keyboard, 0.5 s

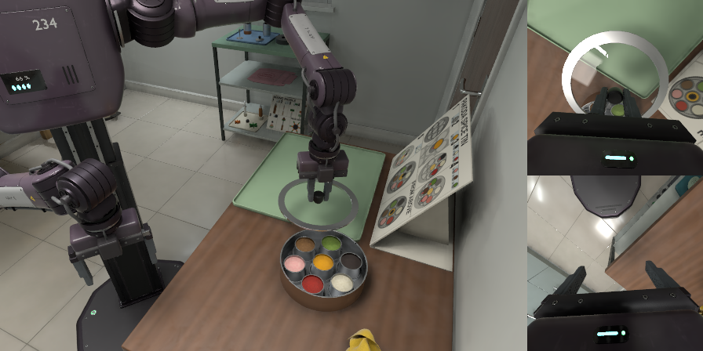R -284 557 429, 0 100 0, 91 0 42, 110. L 129 573 654, -1 100 0, 100 1 7, 27. Base. Camera 689, -1 61 79, 100 1 0

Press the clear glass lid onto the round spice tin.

L> a2 f3 s108 q3 x13
